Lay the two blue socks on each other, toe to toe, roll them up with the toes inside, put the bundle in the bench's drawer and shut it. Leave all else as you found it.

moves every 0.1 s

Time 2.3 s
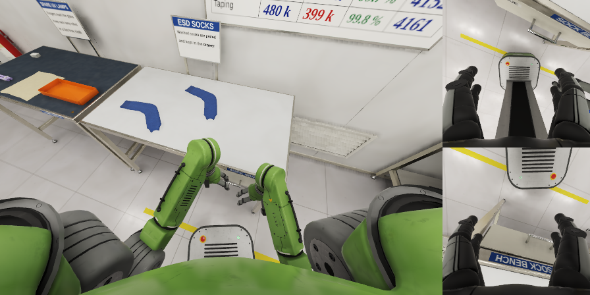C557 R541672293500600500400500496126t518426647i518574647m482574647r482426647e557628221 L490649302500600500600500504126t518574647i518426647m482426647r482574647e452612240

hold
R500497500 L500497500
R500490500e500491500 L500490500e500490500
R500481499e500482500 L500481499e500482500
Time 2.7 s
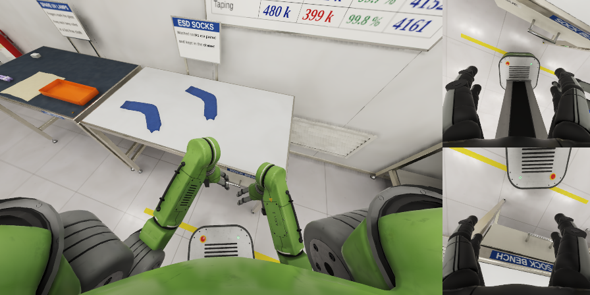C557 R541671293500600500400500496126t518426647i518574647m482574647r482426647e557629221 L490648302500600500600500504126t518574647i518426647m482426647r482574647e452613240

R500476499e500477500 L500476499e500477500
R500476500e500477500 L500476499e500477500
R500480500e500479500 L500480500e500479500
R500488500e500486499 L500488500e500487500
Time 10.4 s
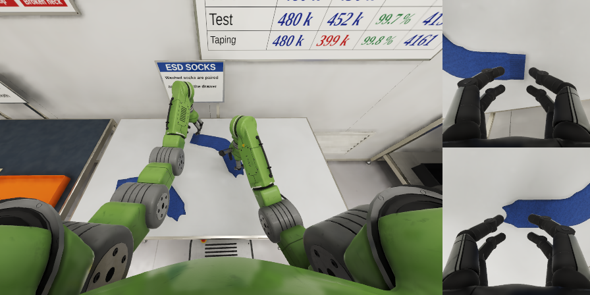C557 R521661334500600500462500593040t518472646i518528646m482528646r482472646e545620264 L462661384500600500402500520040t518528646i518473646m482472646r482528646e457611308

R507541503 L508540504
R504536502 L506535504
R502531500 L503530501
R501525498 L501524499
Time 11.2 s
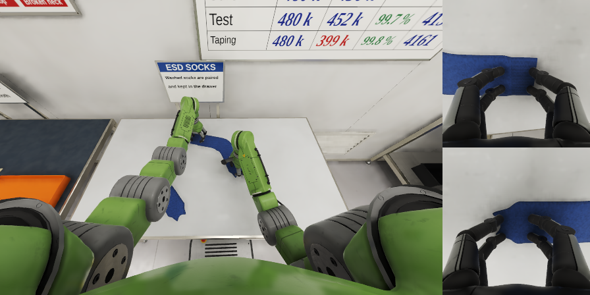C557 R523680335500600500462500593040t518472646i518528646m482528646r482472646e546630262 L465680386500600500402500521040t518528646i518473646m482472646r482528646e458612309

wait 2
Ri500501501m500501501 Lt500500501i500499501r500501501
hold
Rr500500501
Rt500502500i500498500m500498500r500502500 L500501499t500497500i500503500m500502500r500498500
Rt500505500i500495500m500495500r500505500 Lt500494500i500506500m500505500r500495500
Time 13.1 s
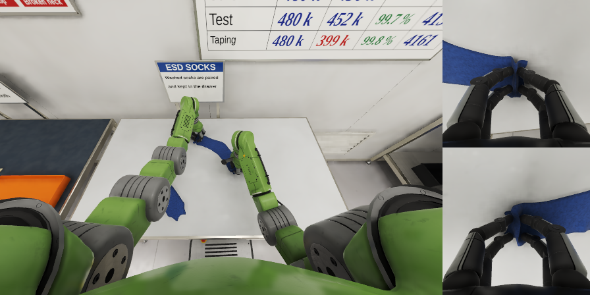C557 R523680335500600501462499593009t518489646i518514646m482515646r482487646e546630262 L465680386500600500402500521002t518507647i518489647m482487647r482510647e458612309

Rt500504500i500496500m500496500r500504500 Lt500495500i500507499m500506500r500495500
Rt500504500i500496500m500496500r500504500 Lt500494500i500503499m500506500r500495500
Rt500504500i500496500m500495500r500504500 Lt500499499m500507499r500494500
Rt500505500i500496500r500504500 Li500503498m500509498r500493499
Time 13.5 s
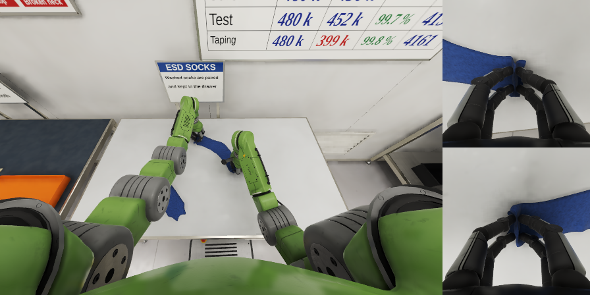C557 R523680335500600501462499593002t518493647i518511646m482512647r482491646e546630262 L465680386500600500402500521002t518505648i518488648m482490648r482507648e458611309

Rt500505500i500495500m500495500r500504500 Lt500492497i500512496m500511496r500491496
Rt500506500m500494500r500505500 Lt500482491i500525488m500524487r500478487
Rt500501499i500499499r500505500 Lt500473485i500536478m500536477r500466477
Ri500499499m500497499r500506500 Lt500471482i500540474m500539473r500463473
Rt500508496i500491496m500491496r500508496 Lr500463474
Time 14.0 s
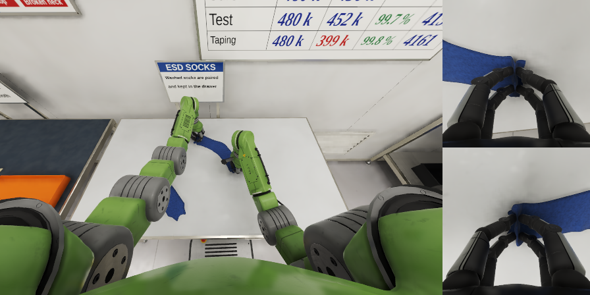C557 R523680335500600501462499593001t518494647i518511647m482511648r482494648e546630262 L465680386500600500402500521000t518505647i518488648m482491648r482506647e458612309

Rt500518492i500477490m500477489r500521488
Rt500526486i500466480m500465479r500532478
Rt500528483i500462476m500461475r500536475
Rt500528482
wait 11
R500499499 L500499499
R500484500 L501484498
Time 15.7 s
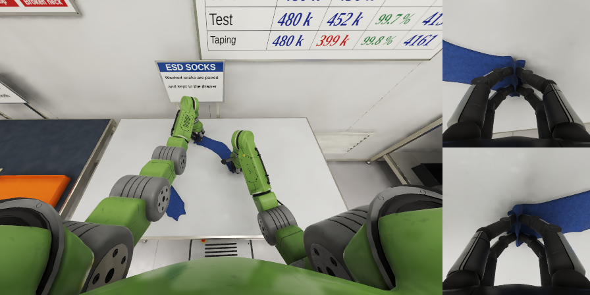C557 R523679335500600500462500593000t518496647i518511647m482510647r482495647e546630262 L465679386500600500402500521000t518505647i518488648m482491648r482506647e458611309

R499467502 L503467498
R498457503 L505456498
R496456503 L503455496
R488460504500498500500 L493459493500498500500
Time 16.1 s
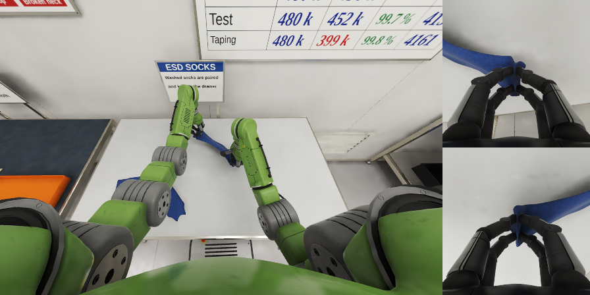C557 R523664336500600501462499593000t518496647i518511647m482510647r482494647e545623265 L466665385500600501402500521000t518505647i518488648m482491648r482506647e459611308

R477468506500495500500e490473515 L479466491499496500500e496497501
R466480507500493500500 L464480487499493500500
R460491506500492500500 L453492485499491500500
R457498505500491500500 L448499483499490500500
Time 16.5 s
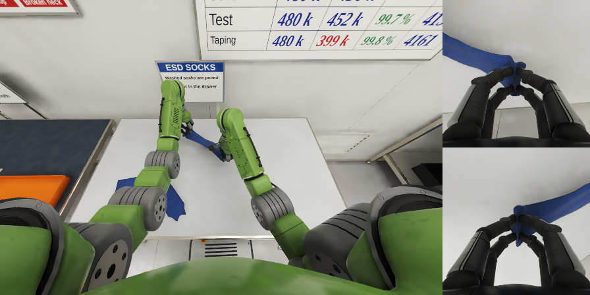C557 R508656339500600500452500588000t518496647i518511647m482510647r482494647e540616271 L450656380500600501401500510000t518505647i518488648m482492648r482506647e453613305

R456499505500490500500 L447498483500490500500
R456500505500490501500e479493517 L448499483500490500500e486505494
R457500505500490501500 L449499483499490501500
R457499505501491501500 L449499483499490501500
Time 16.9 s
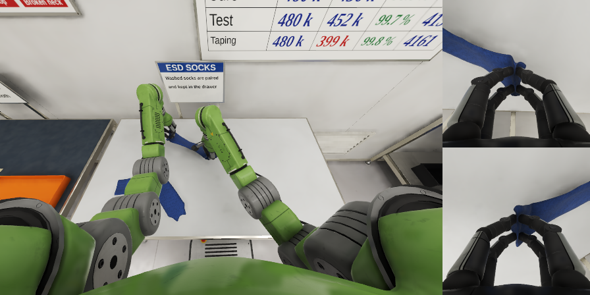C557 R489656342501600499440501580000t518496647i518511647m482510647r482494647e531613278 L429656373500600501400500496000t518505647i518488648m482492648r482506647e443617300

R457499505501491501500 L449500483499490500500
R457499505501490501500 L449499483500490500500
R457500505501490501500 L450499483500491500500
R457500505501490501500 L450499483500491501500
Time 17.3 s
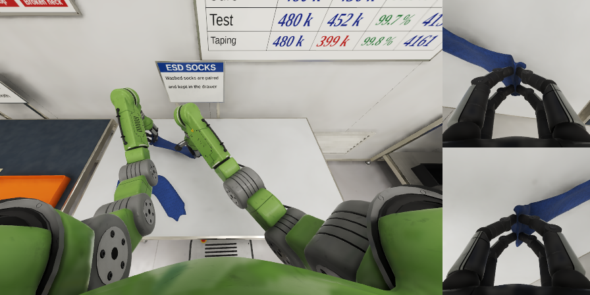C557 R471656344501600500430501571000t518496647i518511647m482510647r482494647e520610285 L407656366501600501402501482000t518504647i518488648m482492648r482506647e434617297

R457499505501491501500 L450498483499490501500
R457499506501491501500 L450499483499490501500
R461499505501491502500 L453498485500491501500
R476499503500494502500 L471499490
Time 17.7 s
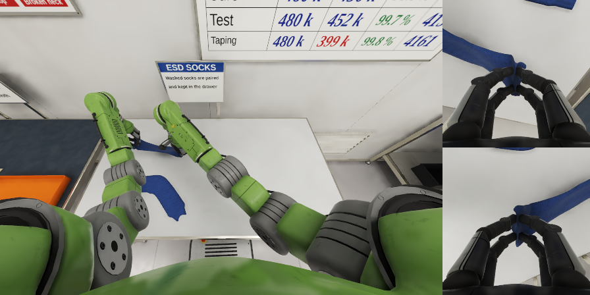C557 R454656346501600500421501562000t518496647i518511647m482510647r482494647e508603291 L387656360500600500405500469000t518504647i518488648m482492648r482506647e424616295

R492499500 L491498495500498500500
hold
R503499499501500501500
L502498499500500501500
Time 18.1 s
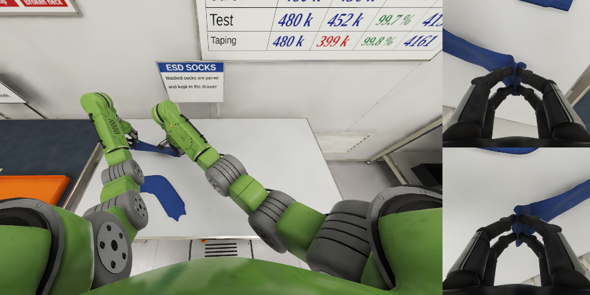C557 R453656347500600500421500561000t518496647i518511647m482510647r482494647e506602291 L386656359500600500405500468000t518504647i518488648m482492648r482506647e422615295

hold
hold
hold
hold
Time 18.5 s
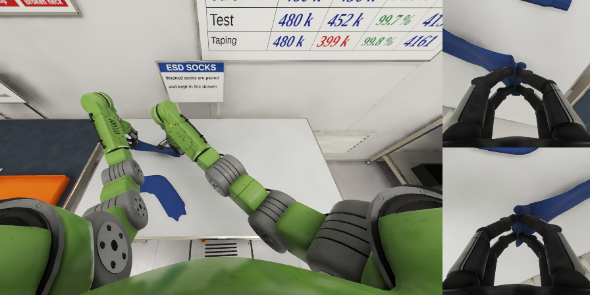C557 R453656347500600500421500561000t518496647i518511647m482510647r482494647e507602291 L386656359500600500405500468000t518504647i518488648m482492648r482506647e423615295

hold
hold
R502499499
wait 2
R501499499
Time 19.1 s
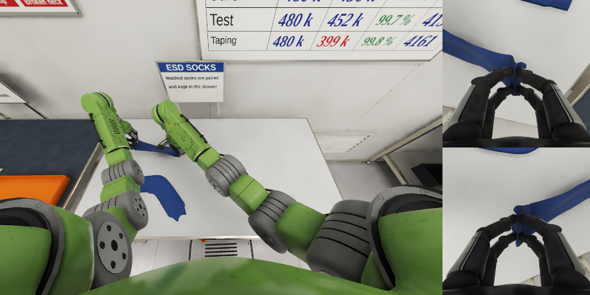C557 R453656347500600500421500561000t518496647i518511647m482510647r482494647e507602291 L386656359500600500405500468000t518504647i518488648m482492648r482506647e423615295

hold
hold
B494502497
B484506492
B471511486
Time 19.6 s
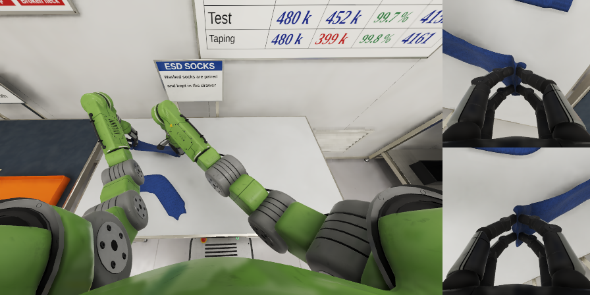C557 R452656346500600500421500561000t518496647i518511647m482510647r482495647e506602290 L386656358500600499405500468000t518504647i518488648m482492648r482506647e422615293

L500497494 B460516481
B450519476
B443522473
B440524471
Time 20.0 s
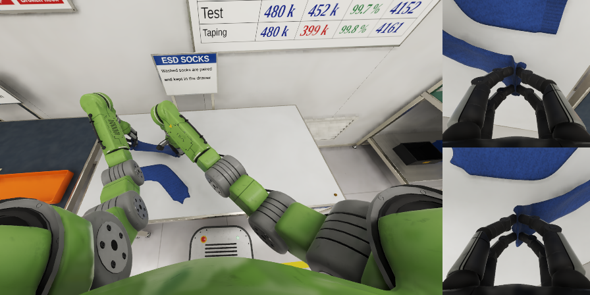C557 R452655346500600500421500561000t518496647i518511647m482510647r482495647e507603294 L386656359500600500405500468000t518504647i518488648m482492648r482506647e423615297

B440524471
B443523472
B448520475
B455518478
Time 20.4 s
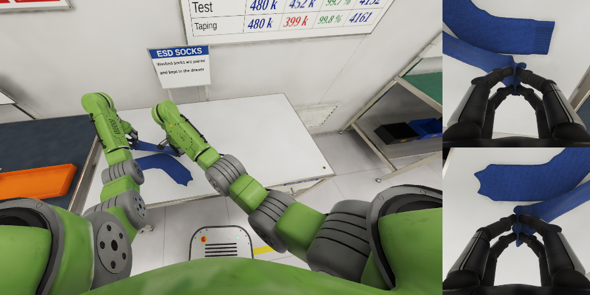C557 R453656347500600500421500561000t518496647i518511647m482510647r482494647e507602295 L386656360500600500405500468000t518504647i518488648m482492648r482506647e423615298

B466513483
B477509489
B490504495
L502500502
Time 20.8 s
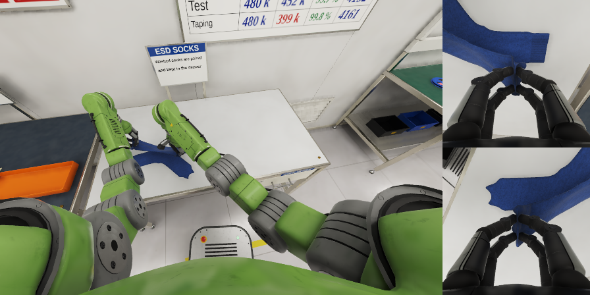C557 R453656348500600500421500561000t518496647i518511647m482510647r482494647e507603293 L386656361500600500405500468000t518504647i518488648m482492648r482506647e423615297

hold
hold
hold
hold
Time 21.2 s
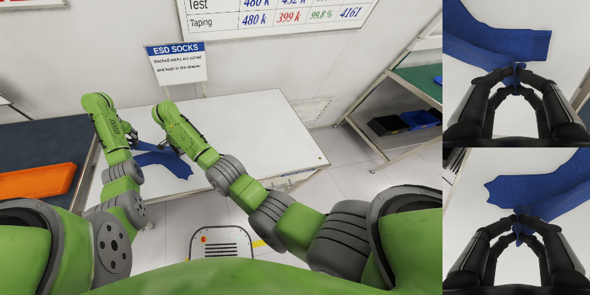C557 R453656346500600500421500561000t518496647i518511647m482510647r482494647e506602290 L386656359500600500405500468000t518504647i518488648m482492648r482506647e423615294

hold
hold
hold
hold
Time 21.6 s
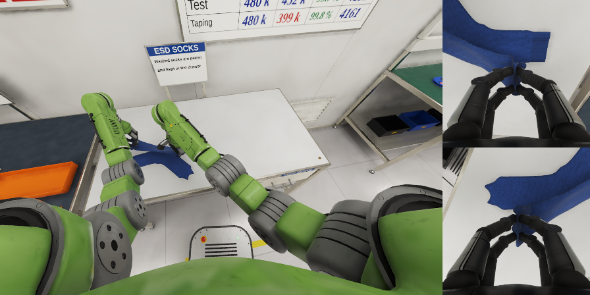C557 R453656347500600500421500561000t518496647i518511647m482510647r482494647e507602292 L386656360500600500405500468000t518504647i518488648m482492648r482506647e423615295

hold
hold
hold
hold
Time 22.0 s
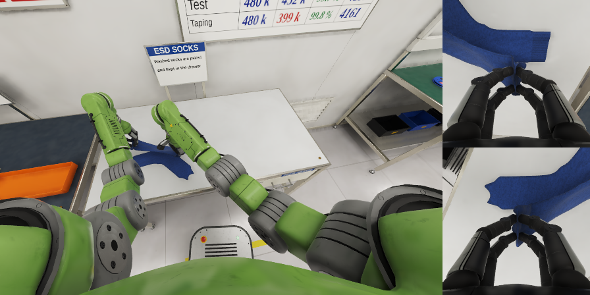C557 R453656347500600500421500561000t518496647i518511647m482510647r482494647e506602291 L386656359500600500405500468000t518504647i518488648m482492648r482506647e423615295

hold
hold
hold
hold
hold
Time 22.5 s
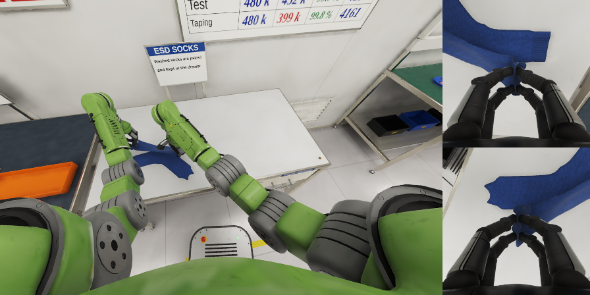C557 R453656347500600500421500561000t518496647i518511647m482510647r482494647e506602291 L386656359500600500405500468000t518504647i518488648m482492647r482506647e423615295

hold
hold
hold
hold
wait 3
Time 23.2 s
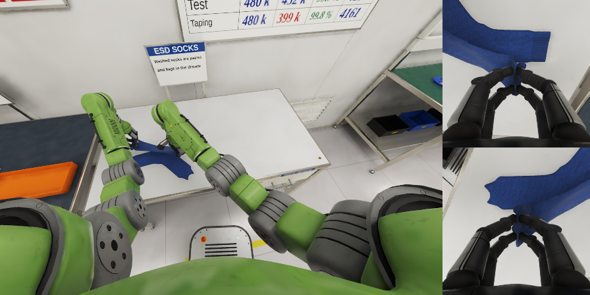C557 R453656347500600500421500561000t518496647i518511647m482510647r482494647e506602291 L386656359500600500405500468000t518504647i518488648m482492647r482506647e423615295

hold
hold
hold
hold
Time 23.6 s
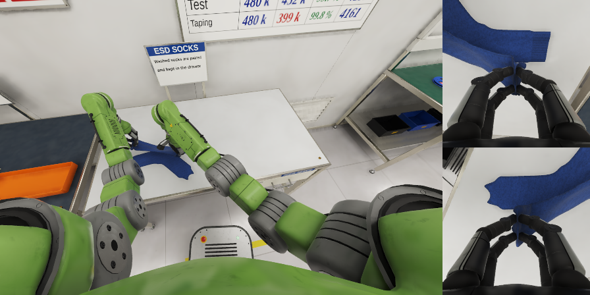C557 R453656347500600500421500561000t518496647i518511647m482510647r482494647e506602291 L386656359500600500405500468000t518504647i518488648m482492647r482506647e423615295

hold
hold
hold
hold
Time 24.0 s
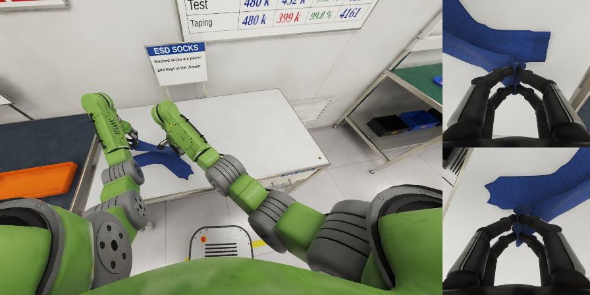C557 R453656347500600500421500561000t518496647i518511647m482510647r482494647e506602291 L386656359500600500405500468000t518504647i518488648m482492647r482506647e423615295

hold
hold
hold
hold
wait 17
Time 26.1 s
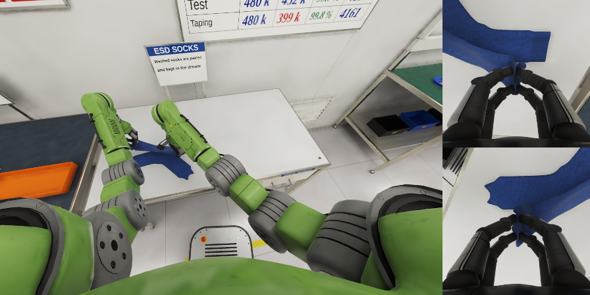C557 R453656347500600500421500561000t518496647i518511647m482510647r482494647e506602291 L386656359500600500405500468000t518504647i518488648m482492647r482506647e423615295

hold
hold
hold
hold
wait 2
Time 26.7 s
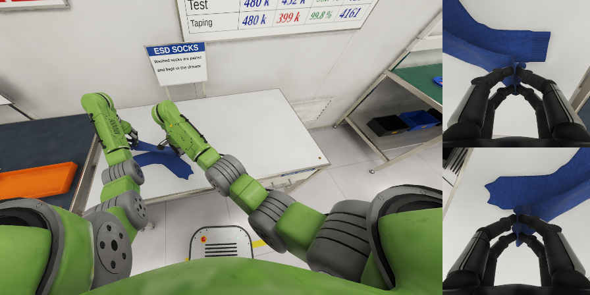C557 R453656347500600500421500561000t518496647i518511647m482510647r482494647e506602291 L386656359500600500405500468000t518504647i518488648m482492647r482506647e423615295

hold
hold
hold
hold
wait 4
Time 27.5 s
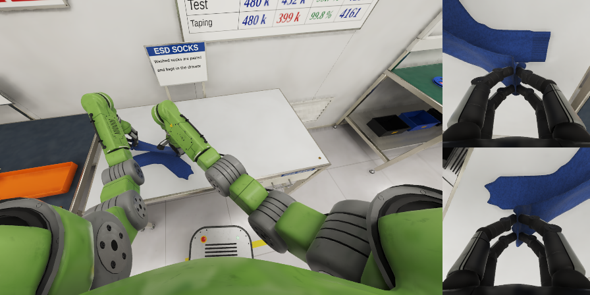C557 R453656347500600500421500561000t518496647i518511647m482510647r482494647e506602291 L386656359500600500405500468000t518504647i518488648m482492647r482506647e423615295

hold
hold
hold
hold
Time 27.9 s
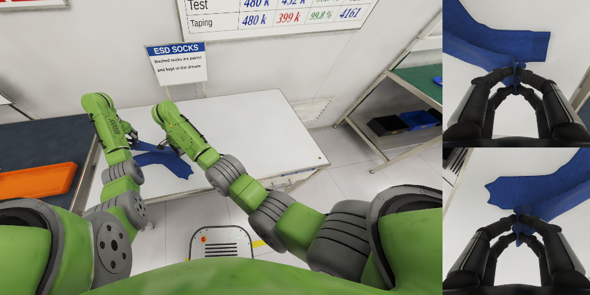C557 R453656347500600500421500561000t518496647i518511647m482510647r482494647e506602291 L386656359500600500405500468000t518504647i518488648m482492647r482506647e423615295

hold
hold
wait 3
R501511493500499500500 L500509492500501500500
R501521486 L499519486
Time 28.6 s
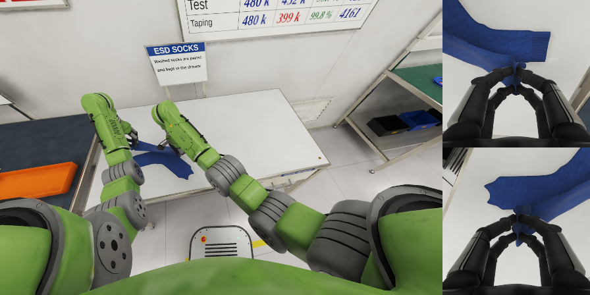C557 R453657346500600500421500561000t518496647i518511647m482510647r482494647e507603291 L386657359500600500405500469000t518504647i518488648m482492647r482506647e423616294

R500525482500499500500 L499523482
R499520481 L498519482
R500518482 L499518483
R500517483 L499516484
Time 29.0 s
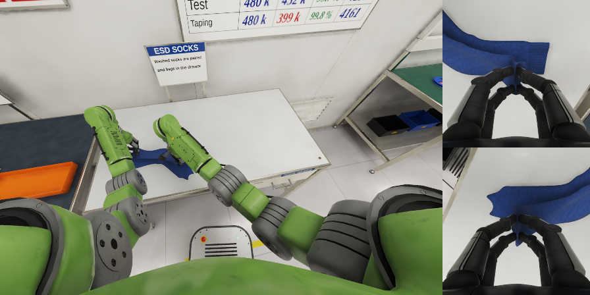C557 R452666340500600500420500560000t518496647i518511647m482510647r482494647e508611286 L385666352500600500405500469000t518504647i518488648m482492647r482506647e424623288

R499516486 L499515486
R499515488 L499515488
R501510492 L500509493
L501503497
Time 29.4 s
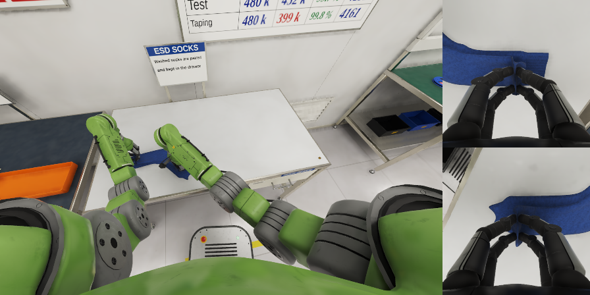C557 R452673334500600500420500560000t518496647i518511647m482510647r482494647e509615283 L384673347500600500405500469000t518504647i518488648m482492647r482506647e425626284

L501499499
hold
hold
hold
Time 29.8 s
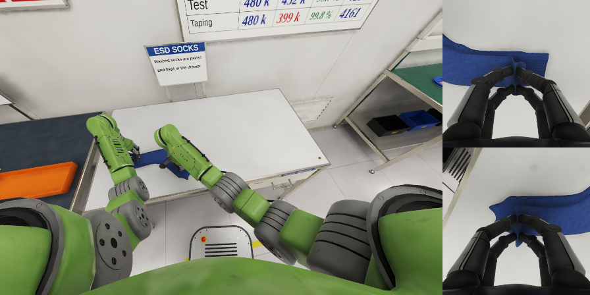C557 R452673334500600500420500560000t518496647i518511647m482510647r482494647e509615283 L384673347500600500405500469000t518504647i518488648m482492647r482507647e425626284

R501498499 L501498499
R502498498 L502497498
L502497498
hold
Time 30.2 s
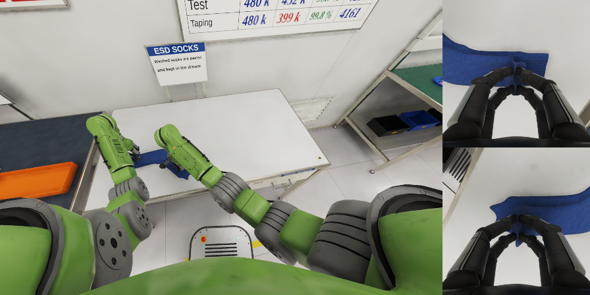C557 R452673334500600500420500560000t518496647i518511647m482510647r482494647e510615282 L384673347500600500405500469000t518504647i518488648m482492647r482507647e426627284

R501499499
hold
hold
hold
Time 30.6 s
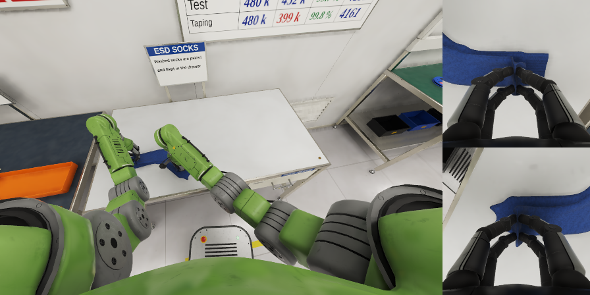C557 R452673334500600500420500560000t518496647i518511647m482510647r482494647e510615282 L384673347500600500405500469000t518504647i518488648m482492647r482507647e426627284

hold
hold
hold
hold
hold
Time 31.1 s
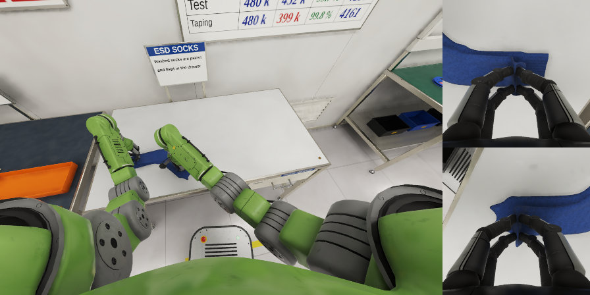C557 R452673334500600500420500560000t518496647i518511647m482510647r482494647e510615282 L384673347500600500405500469000t518504647i518488648m482492647r482507647e426627284

hold
hold
hold
hold
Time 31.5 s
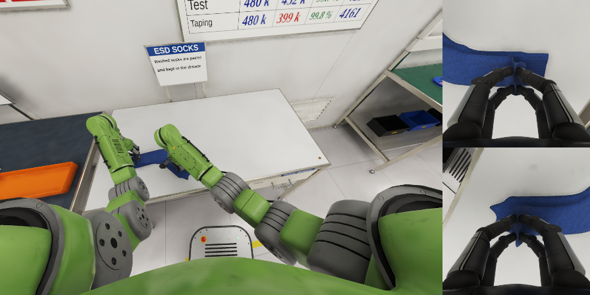C557 R452673334500600500420500560000t518496647i518511647m482510647r482494647e510615282 L384673347500600500405500469000t518504647i518488648m482492647r482507647e426627284

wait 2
R502499498t500524485i500465479m500466479r500532478 L500498499t500474484i500538476m500535477r500465476
R502499497t500497501i500492498m500493498r500504498 L499498498t500488492i500523487m500520488r500480487
R503499497t500455505i500537505m500538505r500458505 Lt500508498i500501496m500497497r500504497
R503499497t500437500i500560500m500559500r500438501 L499499497t500518499i500489499m500485499r500515499
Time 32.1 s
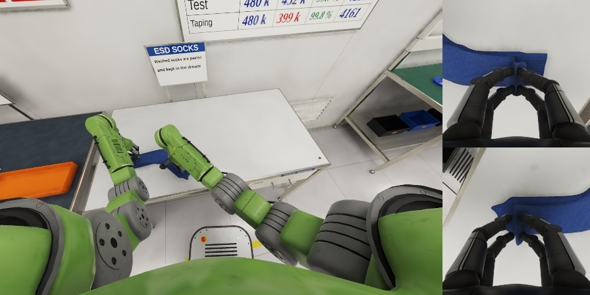C557 R452673333500600500420500560036t518472653i518524651m482525652r482477651e510615282 L384672347500600500405500469002t518508646i518490645m482491645r482509646e425626284

R503499497t500450499i500560498m500561497r500437497 Lt500519500i500486500m500483501r500517500
R503498497t500469494i500534494m500534494r500464494 L499498498r500515501
R503499497t500487496i500512496r500487495 L499498498t500504501i500495501m500495501r500506501
R506499497m500502499 L502498497501501501500i500499500r500501500
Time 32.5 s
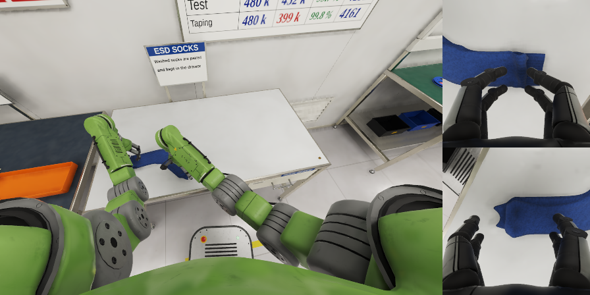C557 R453673333500600500420500560126t518428647i518571647m482571647r482429647e511616281 L383672346500600500405500469032t518524647i518476647m482476647r482524647e425626284

R524497499500501500500 L518495494500506503500t500499500
R545495501500502500500t500501500 L535492491500512505500
R556495502500503500500 L545490489500515507500
R558495502500503500500 L547490488499515507500
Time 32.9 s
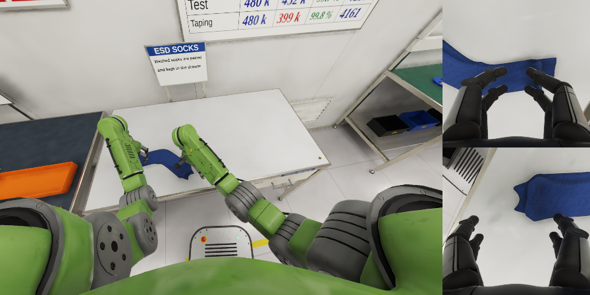C557 R471671333499600500422499563126t518429647i518571647m482571647r482429646e521620277 L397669343492600501401492485030t518523646i518477647m482477647r482523646e433631278

R557496501500503500500r500500501 L545490489499515506500
R556496502499503499500 L544492489499515506500
R555496502499503499500e526499488 L544493489499515506500e514504490
R555496502500503499500 L545494488499515506500
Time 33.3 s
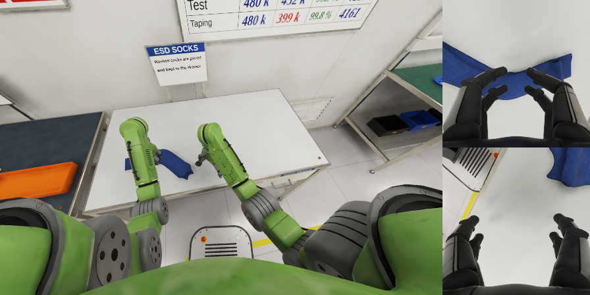C557 R494670335498600500425499566126t518429647i518571647m482571647r482429647e534623272 L414666339483599503402483507030t518523646i518477647m482477647r482523646e444635270

R557497501500503499500 L546496487500514507500
R557497500500503499500 L546498486501514509500
R557498499499503500500 L545501485503514509500
R556500498499503501500 L544504484504514509500
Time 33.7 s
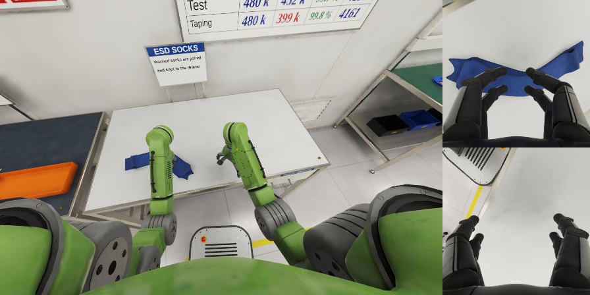C557 R514669335498600500427498568126t518429647i518571647m482571647r482429647e543624265 L430666334473596509407472524030t518523646i518477647m482477647r482523646e452639259

R556502497499503502500 L543505484504514509500
R556503496499503502500 L543506485504514510500
R556503495499503503500 L543507484504514510500
R556504494498503503500 L543507483504514509500
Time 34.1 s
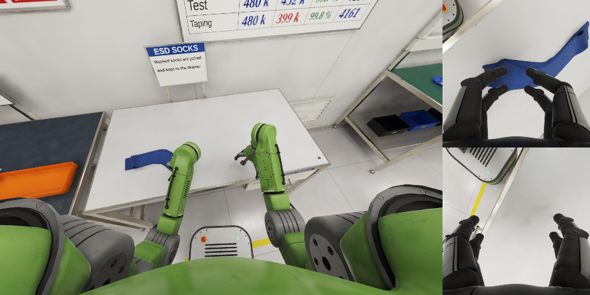C557 R540670334492600499431495572126t518429647i518571647m482571647r482429647e550625260 L451668327461589523421455541030t518523646i518477647m482477647r482523646e454642247

R556504494498503503500e510495495 L542506483504514509500
R556504494499502503500e510494498 L539506485504513509500
R556505493499502503500 L525504490502508505500
R556505494499503503500 L509502496501503501500
